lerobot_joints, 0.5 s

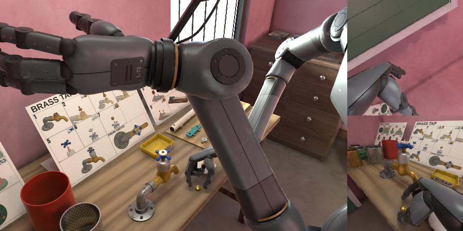R joints 19 59 -77 106 -18 -31 128, 438 -106 28, 1 51 -86, 98 -16 -8, 18, tips 16 22 123, 26 70 125, 6 43 75, -13 40 67. L joints 26 13 -8 123 -33 -60 128, 621 245 624, 93 -33 17, -33 -94 -2, 96, tips 17 13 122, 29 -106 123, 6 -107 125, -18 -107 121. Torso joints 784. Base. Camera 408 544 721, 14 -82 -55, -98 -17 0
{"right_j1.pos": 18.9, "right_j2.pos": 58.6, "right_j3.pos": -77.0, "right_j4.pos": 106.2, "right_j5.pos": -18.1, "right_j6.pos": -31.4, "right_j7.pos": 128.0, "right_grip.pos": 19, "right_thumb_x.pos": 16.4, "right_thumb_y.pos": 22.3, "right_thumb_z.pos": 123.4, "right_index_x.pos": 25.6, "right_index_y.pos": 69.9, "right_index_z.pos": 125.0, "right_middle_x.pos": 5.6, "right_middle_y.pos": 43.5, "right_middle_z.pos": 74.8, "right_ring_x.pos": -13.1, "right_ring_y.pos": 40.4, "right_ring_z.pos": 66.5, "left_j1.pos": 25.7, "left_j2.pos": 13.3, "left_j3.pos": -7.9, "left_j4.pos": 122.9, "left_j5.pos": -33.2, "left_j6.pos": -60.0, "left_j7.pos": 127.9, "left_grip.pos": 100, "left_thumb_x.pos": 16.9, "left_thumb_y.pos": 12.6, "left_thumb_z.pos": 122.0, "left_index_x.pos": 29.1, "left_index_y.pos": -106.0, "left_index_z.pos": 123.5, "left_middle_x.pos": 5.6, "left_middle_y.pos": -106.9, "left_middle_z.pos": 124.6, "left_ring_x.pos": -18.0, "left_ring_y.pos": -107.0, "left_ring_z.pos": 121.0, "t1.pos": 783.5, "forward.pos": 0.0, "left.pos": 0.0, "turn_left.pos": 0.0}

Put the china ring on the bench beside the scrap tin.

{"right_j1.pos": 19.4, "right_j2.pos": 60.5, "right_j3.pos": -76.9, "right_j4.pos": 109.3, "right_j5.pos": -16.7, "right_j6.pos": -32.7, "right_j7.pos": 127.1, "right_grip.pos": 19, "right_thumb_x.pos": 16.5, "right_thumb_y.pos": 21.7, "right_thumb_z.pos": 123.3, "right_index_x.pos": 25.8, "right_index_y.pos": 69.1, "right_index_z.pos": 125.0, "right_middle_x.pos": 5.6, "right_middle_y.pos": 43.5, "right_middle_z.pos": 74.4, "right_ring_x.pos": -13.2, "right_ring_y.pos": 40.6, "right_ring_z.pos": 66.5, "left_j1.pos": 25.7, "left_j2.pos": 13.3, "left_j3.pos": -7.9, "left_j4.pos": 122.9, "left_j5.pos": -33.1, "left_j6.pos": -60.0, "left_j7.pos": 127.9, "left_grip.pos": 100, "left_thumb_x.pos": 16.8, "left_thumb_y.pos": 12.6, "left_thumb_z.pos": 122.0, "left_index_x.pos": 29.1, "left_index_y.pos": -105.9, "left_index_z.pos": 123.5, "left_middle_x.pos": 5.6, "left_middle_y.pos": -106.9, "left_middle_z.pos": 124.6, "left_ring_x.pos": -18.0, "left_ring_y.pos": -107.0, "left_ring_z.pos": 121.0, "t1.pos": 783.5, "forward.pos": 0.0, "left.pos": 0.0, "turn_left.pos": 0.0}
